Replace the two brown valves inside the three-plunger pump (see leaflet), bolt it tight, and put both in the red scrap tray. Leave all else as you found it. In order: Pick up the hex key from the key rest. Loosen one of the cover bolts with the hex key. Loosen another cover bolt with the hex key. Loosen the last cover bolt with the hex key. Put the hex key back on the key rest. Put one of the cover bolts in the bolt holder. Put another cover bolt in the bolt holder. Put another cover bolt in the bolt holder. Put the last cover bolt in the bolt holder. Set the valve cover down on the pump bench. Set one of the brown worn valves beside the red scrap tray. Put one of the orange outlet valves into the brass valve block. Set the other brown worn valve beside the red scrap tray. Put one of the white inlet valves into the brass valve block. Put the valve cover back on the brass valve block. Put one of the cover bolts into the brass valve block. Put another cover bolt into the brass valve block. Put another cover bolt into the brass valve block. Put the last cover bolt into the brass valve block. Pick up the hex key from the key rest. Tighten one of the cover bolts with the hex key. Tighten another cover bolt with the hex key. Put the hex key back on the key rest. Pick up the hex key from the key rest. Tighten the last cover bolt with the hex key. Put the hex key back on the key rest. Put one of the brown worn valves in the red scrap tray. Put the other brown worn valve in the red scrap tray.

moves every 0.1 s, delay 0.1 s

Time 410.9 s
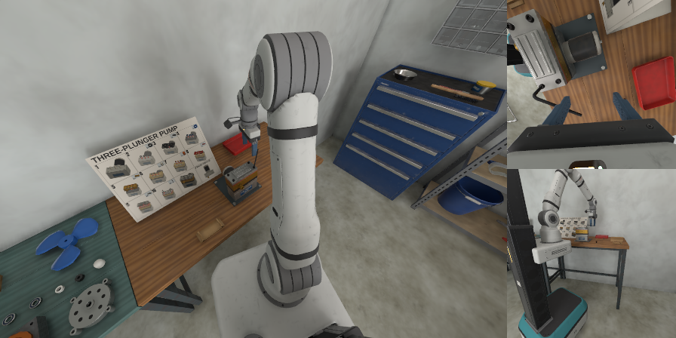C550 R497631393502600499459502591080e513526316 E480549

R537502504501520499500
R536502496501520499500
R534501490500520499500
R533501484500523499500
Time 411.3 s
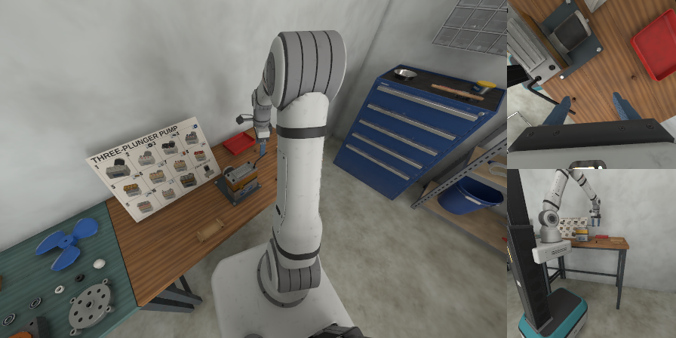C550 R509631392500600499489501599080e518525314 E480549

R532501480500526498500
R529501475500528498500
R526501471500528498500
R524501467499528498500
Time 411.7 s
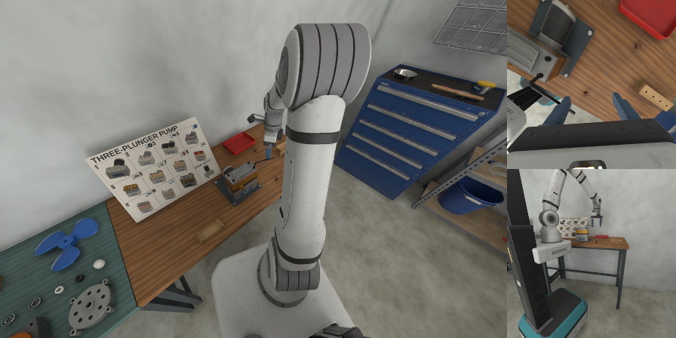C550 R518631384500600499530501596079e522522307 E480549

R520501467498526499500
R514501475498516499500
R508501484498505499500
hold
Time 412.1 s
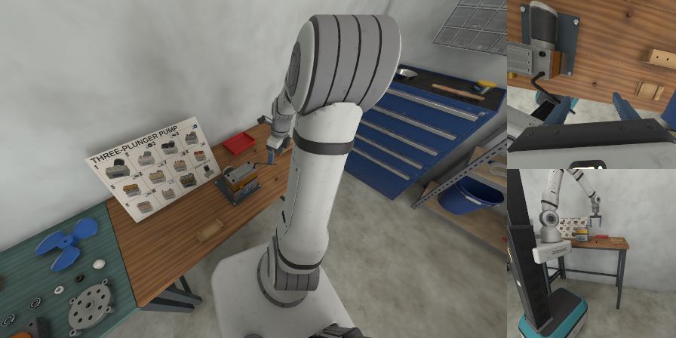C550 R522631377499600500555500584079e523520301 E480549

hold
R506501481498506498500
R507500471498517498500
R504498459497528499500
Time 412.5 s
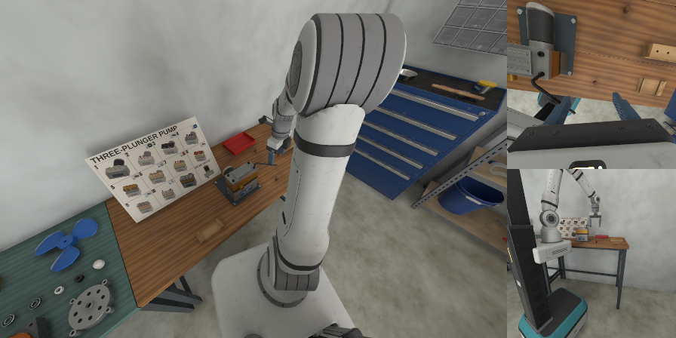C550 R523631374500600500565500576078e523519297 E480549

R499497452497534500500
R490496449497538500500
R483496449497538500500
R479497457497533501500
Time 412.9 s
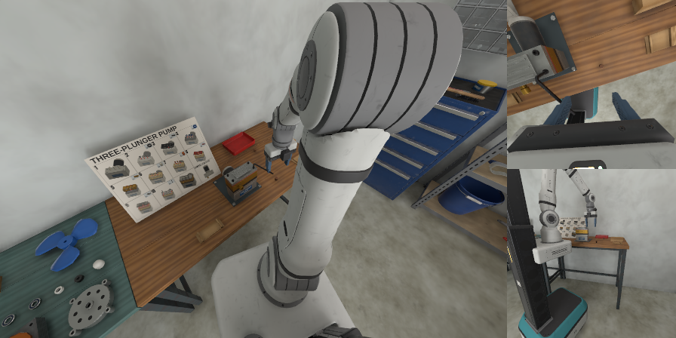C550 R521630359501600501595499533077e521516284 E480549

R479498466497525502500
R484498477496514502500
hold
hold
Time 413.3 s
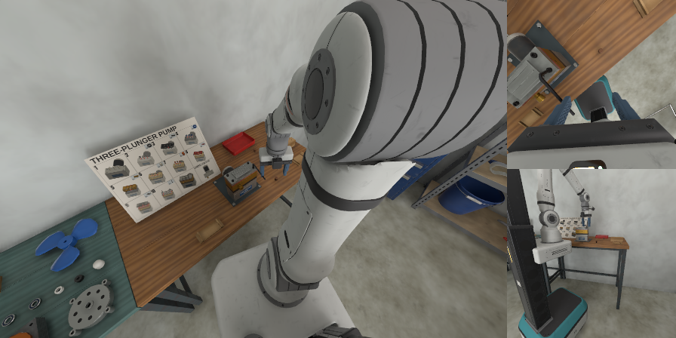C550 R517629353501600500600499507077e521516277 E480549

hold
hold
R486500485498506502500
R479499480498516502500
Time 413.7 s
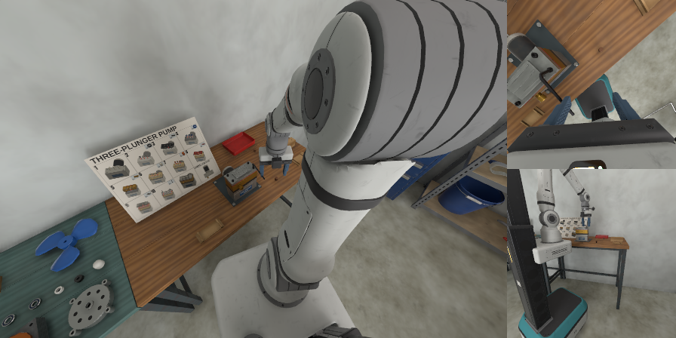C550 R516629352501600500600499503077e521516277 E480549

R473500479498521502500
R473500481498520503500
R479500486498512503500
R485500491
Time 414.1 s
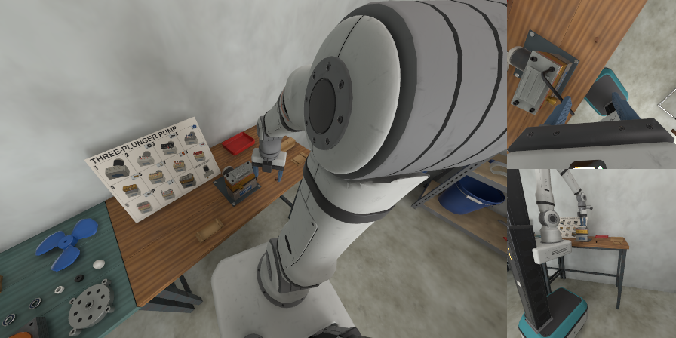C550 R510629348501600500597499475077e521516274 E480549

hold
hold
R495501494
R502501494
R511499495
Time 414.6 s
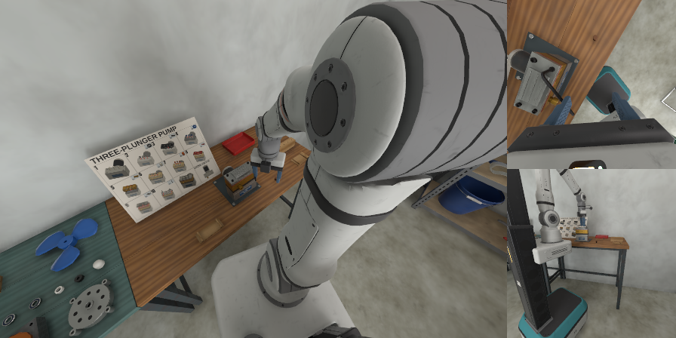C550 R511629348500600500597500474078e521516274 E480549

R517496495
R517490497499498501500
R513485500
R506483500
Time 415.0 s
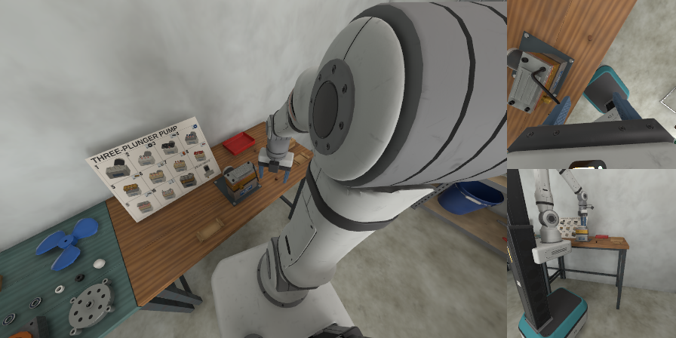C550 R518626348498600499597501476080e522516271 E480549

R499484500500498500500
R488489505500492500500
R478495512500485500500
R469500517499479500500
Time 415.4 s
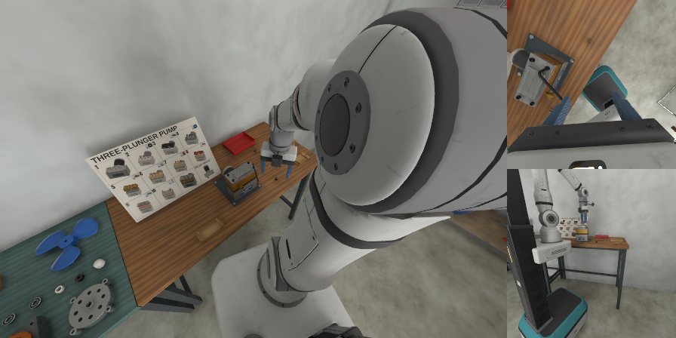C550 R514621350499600499599501486080e522516270 E480549

R465502521500476500500
R467502520500478500500
R473502517500482500500
R485501510500490501500
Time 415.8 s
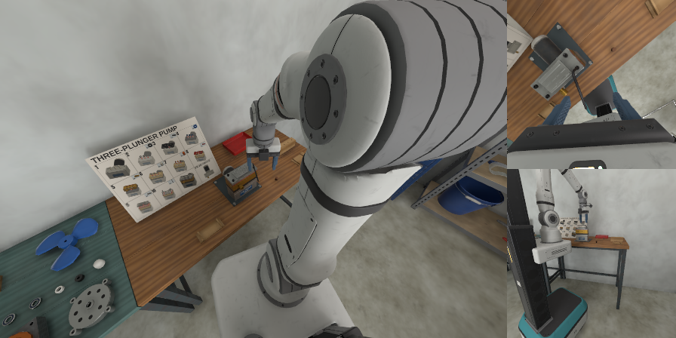C550 R503621356500600498599501513080e520516280 E480549

hold
R500499500
hold
hold
